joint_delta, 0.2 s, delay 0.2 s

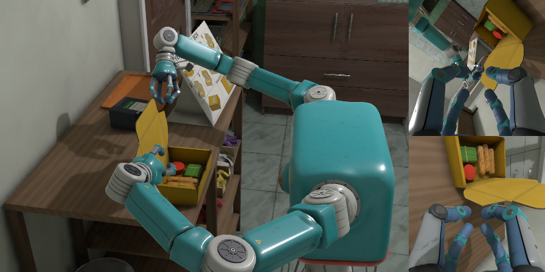R joints 84 53 -36 57 116 -105 -5, 561 -249 192, -9 68 -73, 80 48 35, 23, tips 0 -20 121, 17 0 120, 0 16 120, -17 0 120. L joints 81 75 -58 94 -22 65 108, 471 170 226, -9 -93 -36, 14 35 -93, 38, tips 0 26 123, 26 0 123, 0 -25 123, -26 0 123. Torso joints 324. Base. Camera 158 1238 953, 15 -85 -51, -99 -17 -2

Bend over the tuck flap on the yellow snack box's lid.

R501489498484497500487515t500495502i509500503m500509503r491500503 L484439555450441523266501t500499500i500500500m500500500r500500500 B500500500
